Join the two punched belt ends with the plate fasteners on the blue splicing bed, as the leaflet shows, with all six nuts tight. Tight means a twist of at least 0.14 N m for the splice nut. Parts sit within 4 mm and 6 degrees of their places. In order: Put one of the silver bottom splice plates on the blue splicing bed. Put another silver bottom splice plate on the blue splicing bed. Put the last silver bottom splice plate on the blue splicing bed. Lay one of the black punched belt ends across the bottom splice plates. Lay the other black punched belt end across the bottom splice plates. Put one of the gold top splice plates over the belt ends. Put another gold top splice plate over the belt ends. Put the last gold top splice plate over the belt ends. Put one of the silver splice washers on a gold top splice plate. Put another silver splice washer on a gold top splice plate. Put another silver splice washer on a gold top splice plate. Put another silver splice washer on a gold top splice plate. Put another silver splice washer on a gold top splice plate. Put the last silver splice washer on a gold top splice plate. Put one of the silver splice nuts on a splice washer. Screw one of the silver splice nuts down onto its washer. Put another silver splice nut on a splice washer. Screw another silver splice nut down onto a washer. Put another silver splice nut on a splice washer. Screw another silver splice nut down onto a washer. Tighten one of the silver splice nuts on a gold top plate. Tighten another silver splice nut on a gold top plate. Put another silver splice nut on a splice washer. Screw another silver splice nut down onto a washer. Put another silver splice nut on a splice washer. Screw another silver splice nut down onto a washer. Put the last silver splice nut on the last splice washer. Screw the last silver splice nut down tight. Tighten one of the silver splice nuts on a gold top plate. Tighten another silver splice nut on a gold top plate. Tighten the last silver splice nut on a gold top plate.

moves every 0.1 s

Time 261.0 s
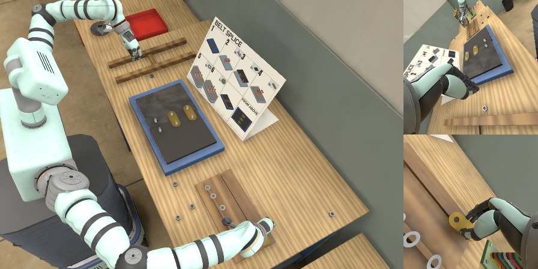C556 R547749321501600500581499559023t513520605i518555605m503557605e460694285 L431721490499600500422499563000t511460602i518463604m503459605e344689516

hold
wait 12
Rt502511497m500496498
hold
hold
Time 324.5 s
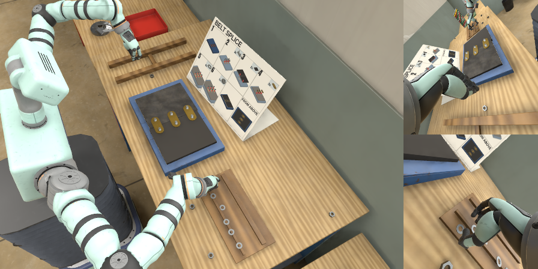C556 R506753358500600499580500560020t513517590i514561591m506536562e454688281 L431721490499600500422499563000t511460602i518463604m503459605e344689516

R497496500500481500500
R497498500500481500500
R497499499500481500500
R496499499500481500500
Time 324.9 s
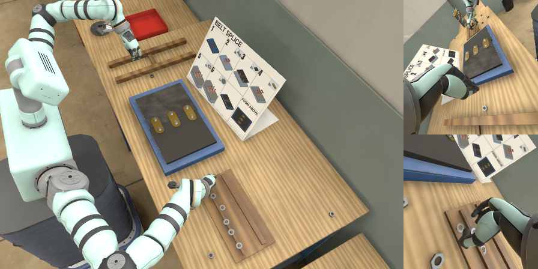C556 R505753358501600499559500581020t513517590i514561591m506536562e453687280 L431721490499600500422499563000t511460602i518463604m503459605e344689516

R496498499500481500500
R496498499500481501500
R496498499500480501500
R496498499500480500500
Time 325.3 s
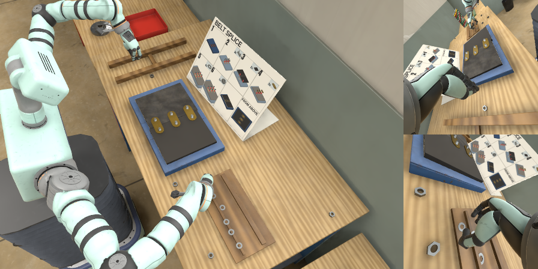C556 R503752358500600500536501593020t513517590i514561591m506536562e453688281 L431721490499600500422499563000t511460602i518463604m503459605e344689516

R496499499500481500500
R496498500500481500500
R496498500500481500500e508503507
R496499499500481500500
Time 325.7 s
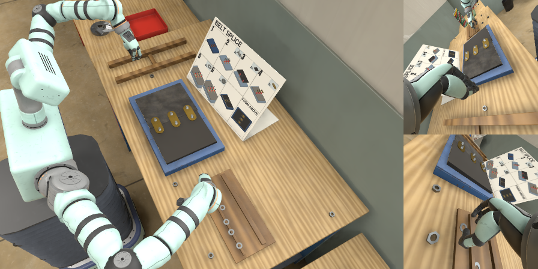C556 R502752358500600500504500600020t513517590i514561591m506536562e456689282 L431721490499600500422499563000t511460602i518463604m503459605e344689516

R497498500500481500500
R497498499500481500500
R496499499500481500500
R497502500500481500500
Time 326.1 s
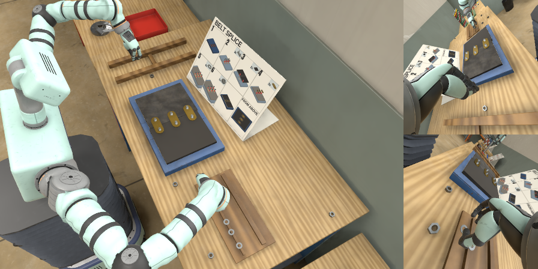C556 R501752358500600500474500597020t513517590i514561591m506536562e459692285 L431721490499600500422499563000t511460602i518463604m503459605e344690516

R498504500500482500500
R499505499499485500500
R499505499499489500500
R499502499500494500500
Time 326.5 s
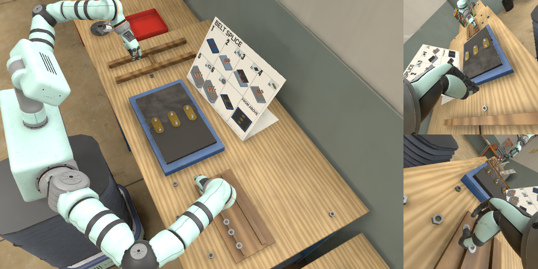C556 R501755358500600500456500590020t513517590i514561591m506536562e463695288 L431721490499600500422499563000t511460602i518463604m503459605e344690516

hold
hold
R499499500
R499499500
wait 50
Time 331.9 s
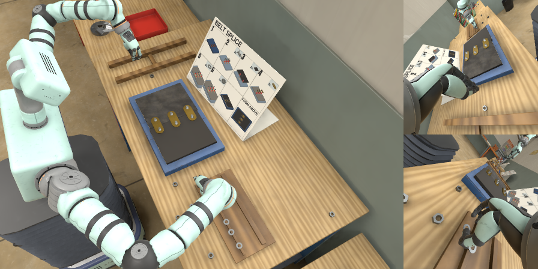C556 R501755358500600500455500589020t513517590i514561591m506536562e463696289 L431721490499600500422499563000t511460602i518463604m503459605e344690516

R501500499
R503501499
R503501499
R503501499
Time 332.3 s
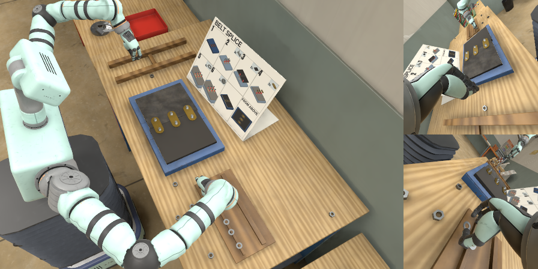C556 R502756357500600500455500589020t513517590i514561591m506536562e464696289 L431721490499600500422499563000t511460602i518463604m503459605e344690516

R503502499
R502502499
R500501499
R499501500
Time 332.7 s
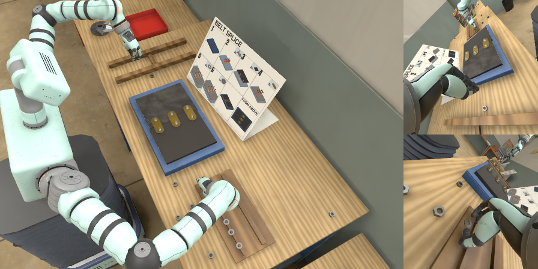C556 R503757357500600500455500589020t513517590i514561591m506536562e464697290 L431721490499600500422499563000t511460602i518463604m503459605e344690516

hold
hold
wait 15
R500500500
R500501501
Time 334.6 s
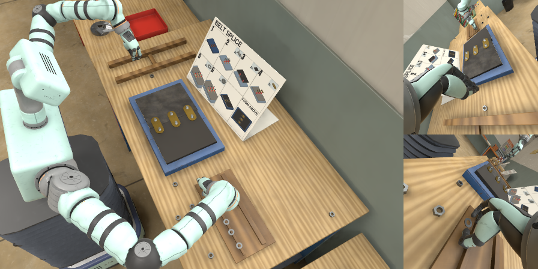C556 R504758357500600500455500589020t513517590i514561591m506536562e464697290 L431721490499600500422499563000t511460602i518463604m503459605e344690516

R499502501
R498503500
Ri499502501
Rt501501501
Ri499503502
hold
Rt501501501i500501502
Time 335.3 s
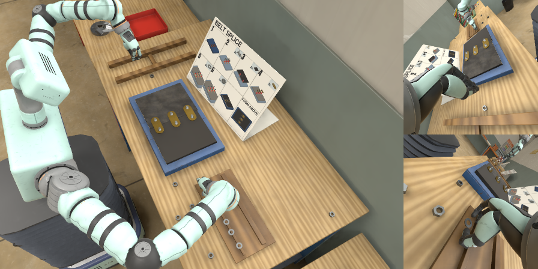C556 R503758357500600500455500589019t513517590i514560590m506536562e464698290 L431721490499600500422499563000t511460602i518463604m503459605e344690516

Rt501505500i500496501
hold
Ri500496501
Ri500496501
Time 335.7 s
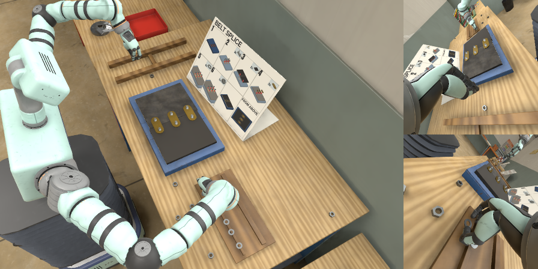C556 R503758358500600500455500589013t514521590i514557591m506536562e465698290 L431721491499600500422499563000t511460602i518463604m503459605e344690516

Rt500502500i500496501
Ri500496501
Rt501503500i501496501
Ri500496501
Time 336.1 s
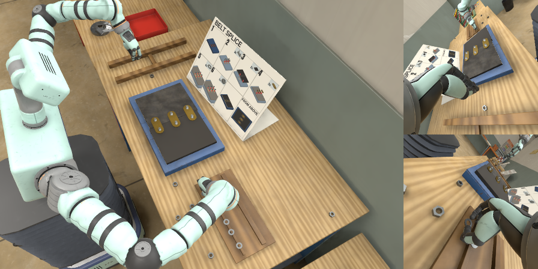C556 R503758358500600500455500589008t514524590i515552590m506536562e465698290 L431721490499600500422499563000t511460602i518463604m503459605e344690516

Rt501503501i500496501
Rt500499501i499501501
Rt500502500i500499500m500500499
Rt501503499i501498499m500500497
Ri501497499
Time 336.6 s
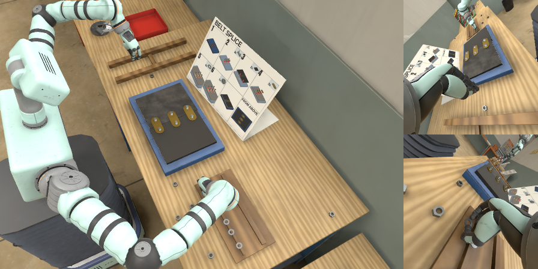C556 R503758358500600500455500589007t514524590i515552591m506536561e465698290 L431721490499600500422499563000t511460602i518463604m503459605e344690516

Rt501503499m500500497
Rm500500497
hold
hold
Rm500500497
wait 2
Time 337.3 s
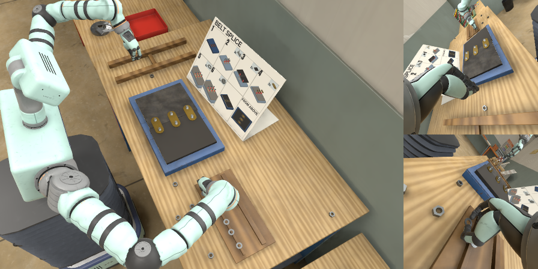C556 R503758358500600500455500589007t514525590i515552591m506536555e465698290 L431721490499600500422499563000t511460602i518463604m503459605e344690516

hold
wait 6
R499499499
R499496499
R500493499
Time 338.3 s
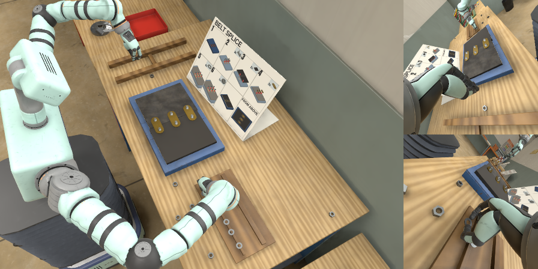C556 R503758357500600500455500589007t515525590i516552591m506536555e464698290 L431721490499600500422499563000t511460602i518463604m503459605e344690516

R500490499t500503499i500496499m500501499
R499489500
R498490500
R499494500
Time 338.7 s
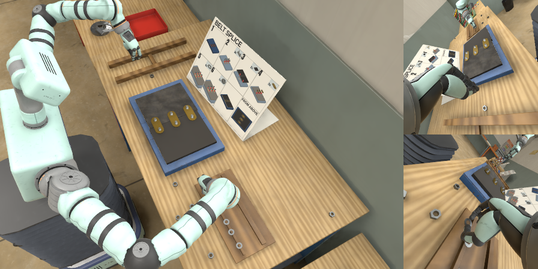C556 R503754357500600500455500589008t514525590i515552591m506537554e464696290 L431721490499600500422499563000t511460602i518463604m503459605e344690516

hold
hold
hold
hold
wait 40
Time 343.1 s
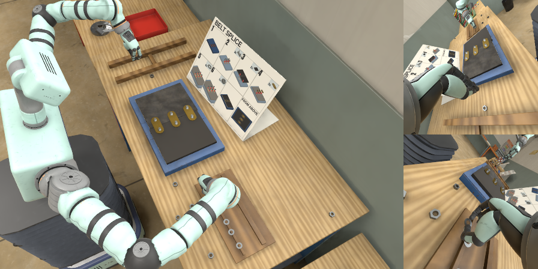C556 R504754358500600500455500589008t514525590i515552591m506537554e464696290 L431721490499600500422499563000t511460602i518463604m503459605e344690516

R499493499500501500500
R499486499500503500500
R498481500500504500500
R498477501500504500500
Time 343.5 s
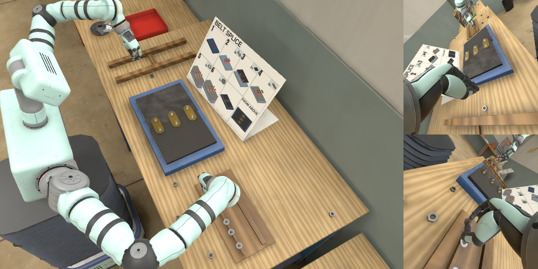C556 R504750357500600500457500591008t514525590i515552591m506537554e463694289 L431721490499600500422499563000t511460602i518463604m503459605e344690516

R498474504500506500500t499503499i501495498
R498473509500508500500
R495480520500510500500
R493488532500512500500e507495509
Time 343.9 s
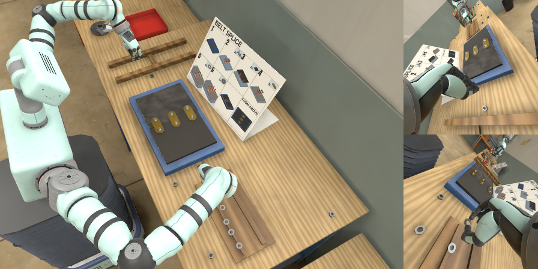C556 R502739362500600499469501595008t513524591i515551591m506537554e462691289 L431721490499600500422499563000t511460602i518463604m503459605e344690516

R493493539500513500500
R492497541501513500500t501504498
R492500541501513500500
R492498541501513499500
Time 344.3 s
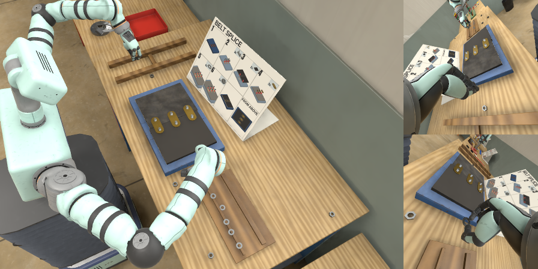C556 R500738380500600499489501599006t513525590i515550591m506537554e467690295 L431721490499600500422499563000t511460602i518463604m503459605e344689516

R491498541501513499500
R491498541501513499500
R491499541500513499500t501503500i500498500e514496529
R491500541500513500500t501502500e514494533
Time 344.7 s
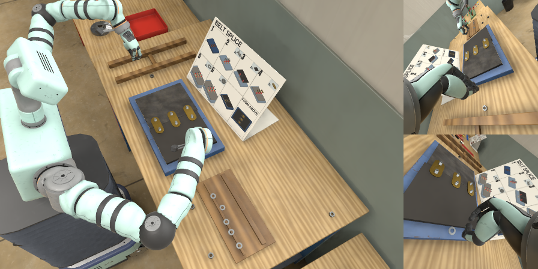C556 R496738398500600499509501600001t514528589i516547590m506537554e473689306 L431721490499600500422499563000t511460602i518463604m503459605e344689516

R491500541501513500500t501502501i500498502m500499509
R492499542501513499500t500503501i500497502
R491498542501513499500t500504501i500496501
R490499541500513499500t500504501
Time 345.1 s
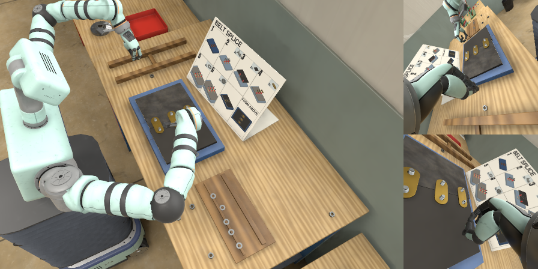C556 R493738417500600500529501596000t515531590i516545592m506536562e478687322 L431721491499600500422499563000t511460602i518463604m503459605e344689516

R491499540500513499500t500504500
R492499539501512499500t500504500
R492500537501512499500t500501499i500497499
R492500534500511499500t500503498i501495497m500500498
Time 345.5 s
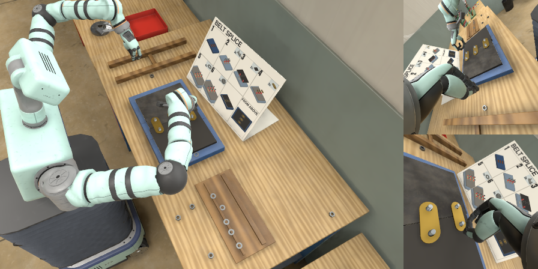C556 R489738435500600500546501589000t515534591i516544592m506536563e479685340 L431721491499600500422499563000t511460602i518463604m503459605e344689516

R493501530500510499500m500500497
R495504525501510499500
R497509516501508500500m500500497
R498513508500506500500m500500497
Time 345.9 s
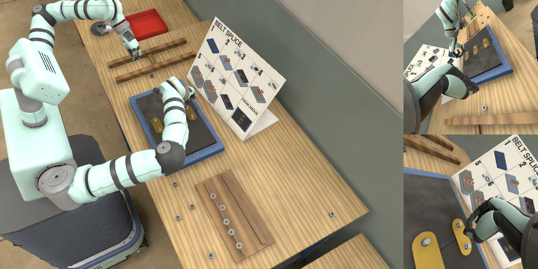C556 R487740446500600499557500582000t514534590i516543592m506536560e477685353 L431721491499600500422499563000t511460602i518463604m503459605e344689516

R499512503500505499500
R500509500m500500497
R500504499501501500500
Rm500500498
